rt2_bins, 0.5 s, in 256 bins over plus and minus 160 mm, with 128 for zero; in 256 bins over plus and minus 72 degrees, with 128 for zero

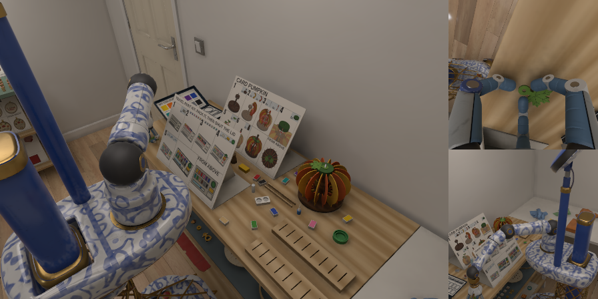R 309 557 -1, 0 0 -100, 100 0 0, 28, tips 0 -22 132, 19 11 132, -19 11 132. Base. Camera -58 -645 821, 45 66 -60, 80 -60 -6

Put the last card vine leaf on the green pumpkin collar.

0 128 128 128 128 128 128 226 128 134 128 124 126 127 133 125 127 128 128 128
